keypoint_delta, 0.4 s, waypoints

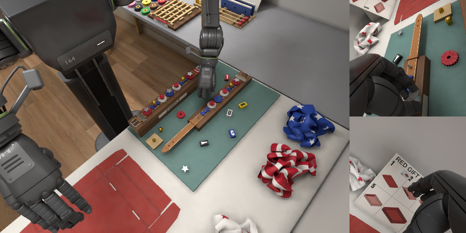R -198 322 92, 0 100 0, 67 0 -74, 81, tips 13 -10 103, 18 89 104, 3 89 105, -11 90 102, -24 88 86. L 50 639 525, 0 100 1, 18 -1 98, 8, tips 13 -28 105, 20 -49 105, 5 -49 106, -8 -34 49, -18 -34 45. Base. Camera 723, -8 83 55, 100 9 0

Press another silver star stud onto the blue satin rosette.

R500500500 L523499500491499491508499507t501491497i499504498m500505498r500500500l500500500 B500500500
